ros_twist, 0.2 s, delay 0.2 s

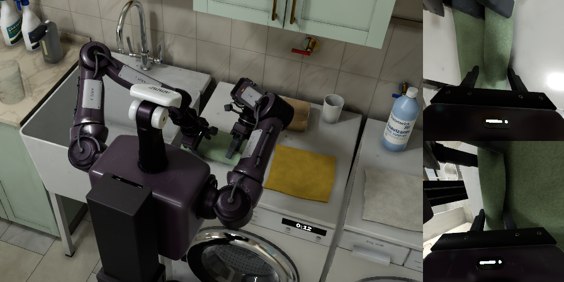R 457 -72 34, -61 17 -77, 78 -4 -63, 37. L 456 37 33, 37 -15 -92, -92 4 -38, 66. Base. Camera -737 -508 1361, 65 28 -70, 41 -91 1

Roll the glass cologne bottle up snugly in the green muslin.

right_twist: {linear: {x: 0.000, y: 0.000, z: 0.000}, angular: {x: 0.00, y: 0.00, z: 0.00}}
right_gripper: {position: 0.029}
left_twist: {linear: {x: 0.001, y: 0.001, z: -0.002}, angular: {x: 0.00, y: 0.00, z: 0.00}}
left_gripper: {position: 0.058}
cmd_vel: {linear: {x: 0.000, y: 0.000}, angular: {z: 0.00}}
